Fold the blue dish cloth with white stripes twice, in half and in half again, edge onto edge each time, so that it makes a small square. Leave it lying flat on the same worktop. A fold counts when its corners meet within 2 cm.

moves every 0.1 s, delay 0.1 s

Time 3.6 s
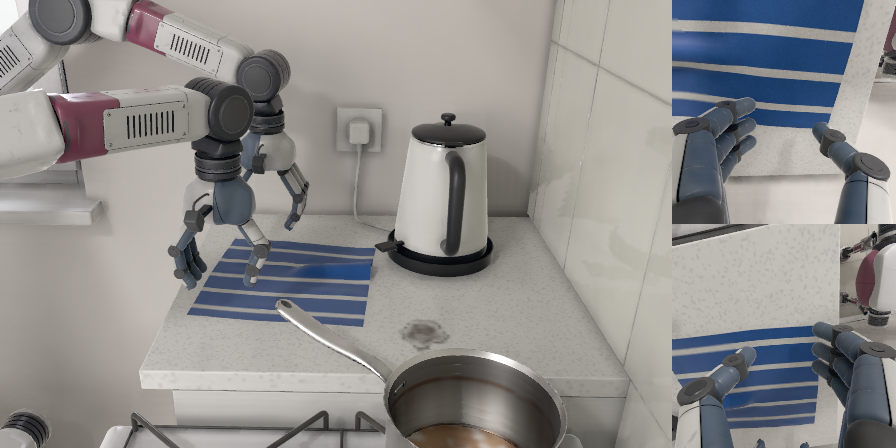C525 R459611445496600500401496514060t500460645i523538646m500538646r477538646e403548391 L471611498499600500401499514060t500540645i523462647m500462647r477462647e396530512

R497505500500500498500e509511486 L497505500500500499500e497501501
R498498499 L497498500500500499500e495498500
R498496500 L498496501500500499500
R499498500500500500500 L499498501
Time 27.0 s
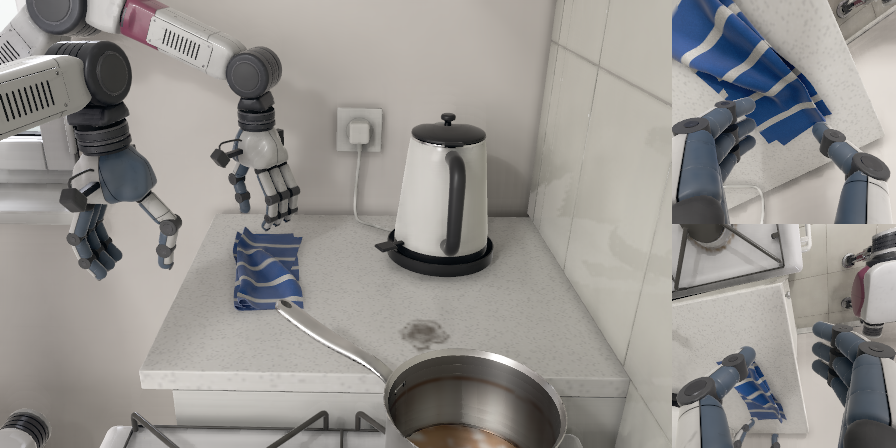C525 R433594427509600501402508516060t500460645i523538647m500538647r477538647e390544357 L467609498500600501430499572060t500540645i523462647m500462646r477462646e394528517

R473492467499508505500e481502472 L510506494500536500500
R476493471499507505500e483504476 L509505495499533500500
R482495478500505504500 L506504497499525500500
R489497486500503503500 L504504498500516500500
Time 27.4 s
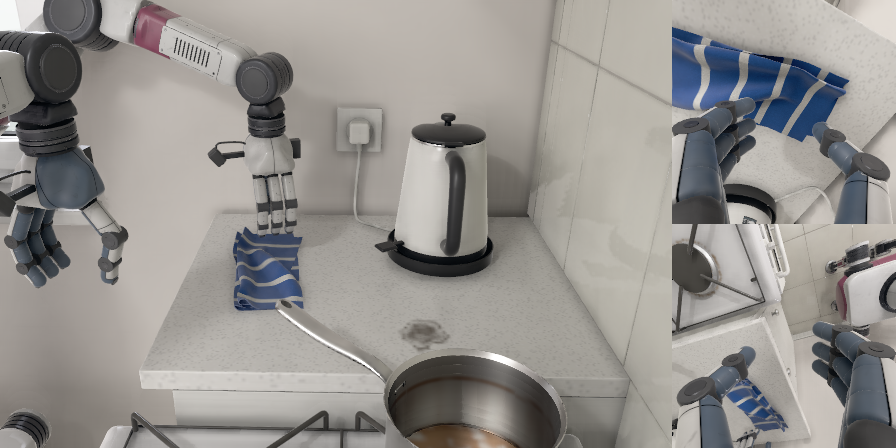C525 R421590414503600500404502527060t500460645i523538647m500538647r477538647e381544345 L472611496499600500476500597060t500540645i523462647m500462646r477462646e398533520

R494498493 L503502499500508499500
R498499497499501501500 L501500499500503499500
hold
hold
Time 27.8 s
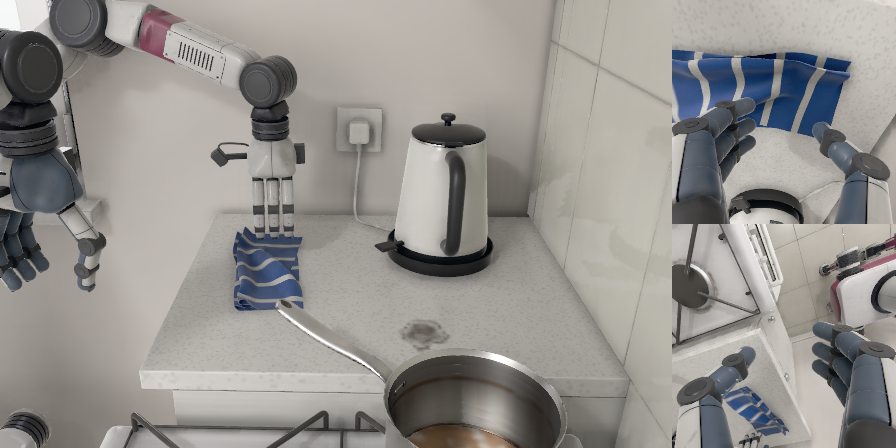C525 R418589410500600500405500530060t500460645i523538647m500538647r477538647e379545342 L473612495500600500492500600060t500540645i523462647m500462646r477462646e399535520

R500501500500500500500 L507503502499495500500
L515505504497490499500
L520509505496487499500
L522510505496486499500
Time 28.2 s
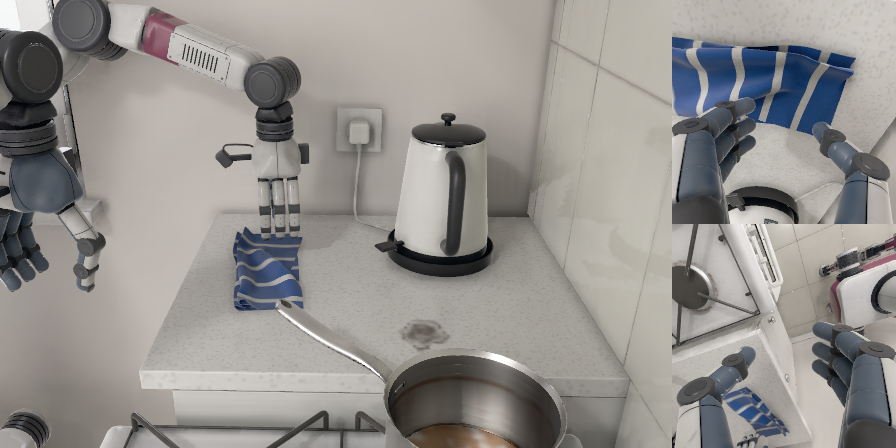C525 R418590410500600500405500530060t500460645i523538647m500538647r477538647e379545342 L476613496501600498485502599060t500540645i523462647m500462646r477462646e401537520

L520511504496487499500
L517511503497489499500
L511511503498492499500
L506511501498496499500
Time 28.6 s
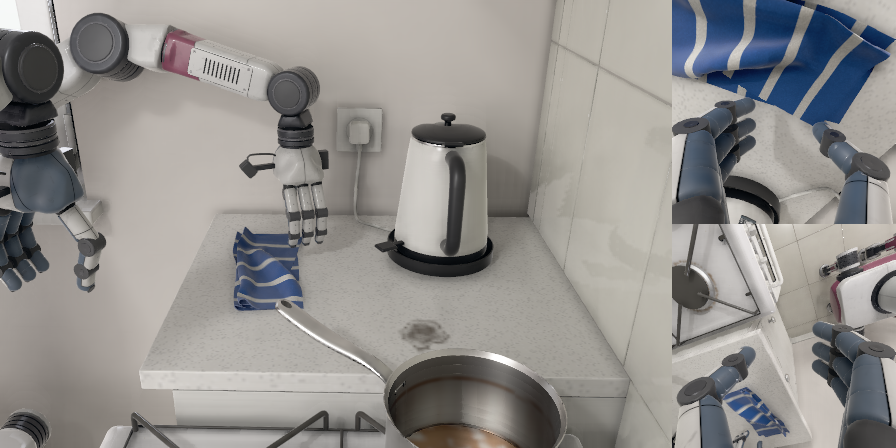C525 R418590410500600500405500530060t500460645i523538647m500538647r477538647e379545342 L484617498502600493467507594060t500540645i523462647m500462646r477462646e406546519

L503510501499498499500
L502509501
L501505500
hold
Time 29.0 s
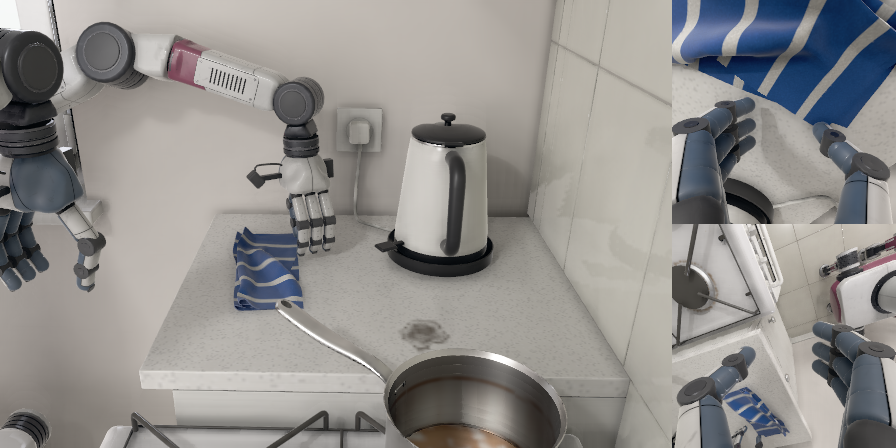C525 R418590410500600500405500530060t500460645i523538647m500538647r477538647e379545342 L486621498503600492462509592060t500540645i523462647m500462646r477462646e408549520

hold
hold
L500501500
L500503500
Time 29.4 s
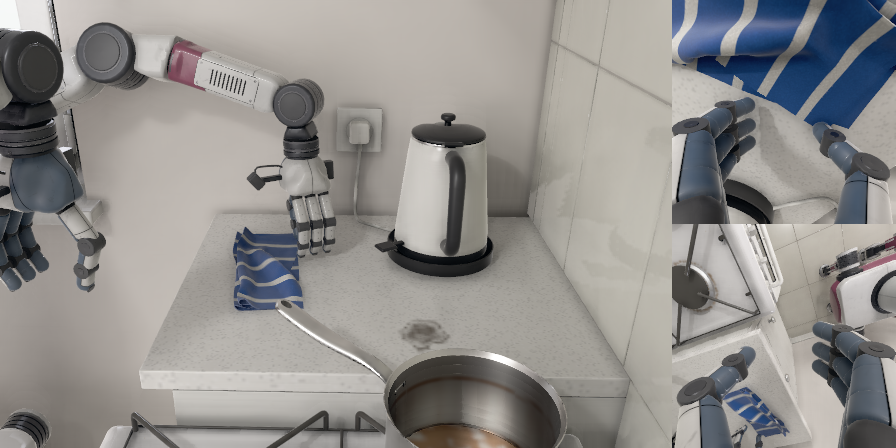C525 R418590410500600500405500530060t500460645i523538647m500538647r477538647e379545342 L486622498503600492463509592060t500540645i523462647m500462646r477462646e408549520

L500504500
L500504500
hold
hold
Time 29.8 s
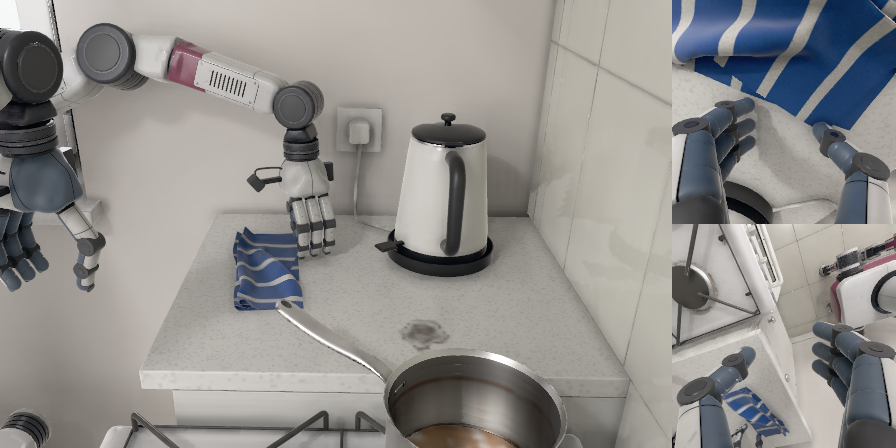C525 R418589410500600500405500530060t500460645i523538647m500538647r477538647e379545342 L486622498504600492463509592060t500540645i523462647m500462646r477462646e408549520

L500503500499500500500
L500503501
L499502503
L498502505
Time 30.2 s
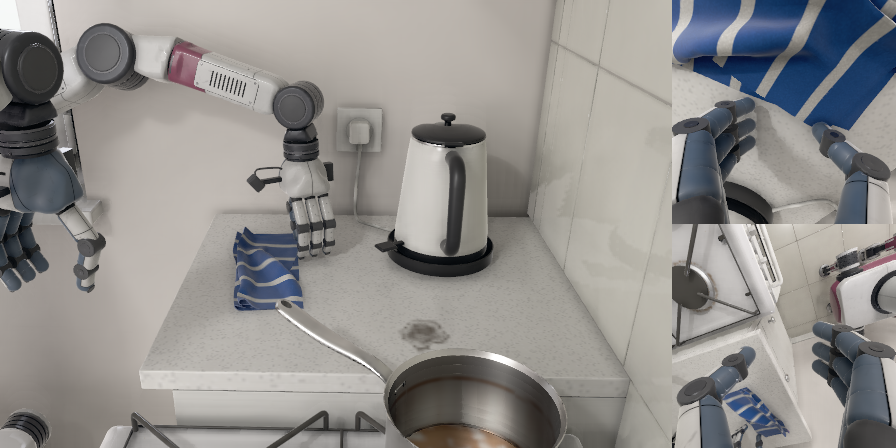C525 R418590410500600500405500530060t500460645i523538647m500538647r477538647e379545342 L486622498503600492463509592059t500539645i523462647m500462646r477462646e408549520

L498502506
L498502507
L498502507
L498502506t500502500
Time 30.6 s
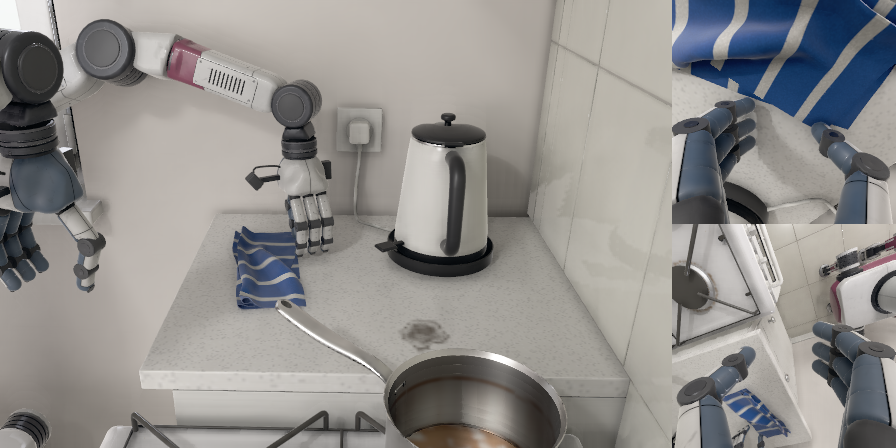C525 R418590410500600500405500530060t500460645i523538647m500538647r477538647e379545342 L485622501503600492463509592059t500538645i523462647m500462646r477462646e407548522

L498503504
L499503503t500503500
hold
Lt500504501
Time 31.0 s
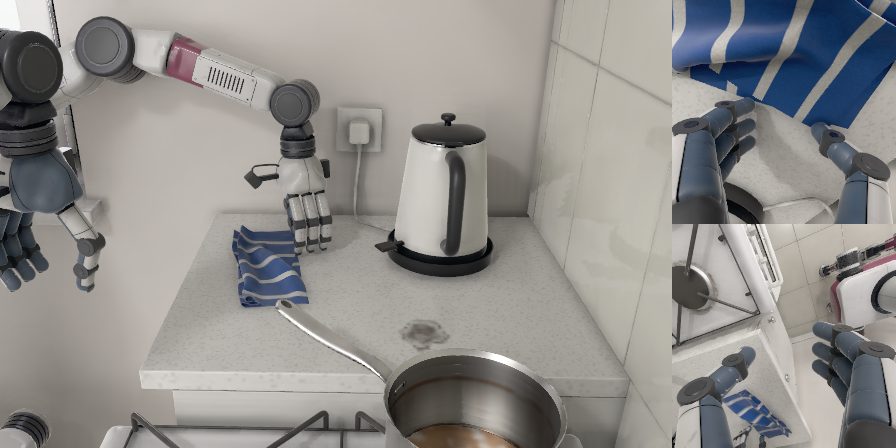C525 R418590410500600500405500530060t500460645i523538647m500538647r477538647e379545342 L484622502504600492463509592058t500538644i523462647m500462646r477462646e407547523

hold
L500500500500500500500t500504501
L501498500500499500500
L501495500
L503497500500498500500
L505500501500497501500t500499500
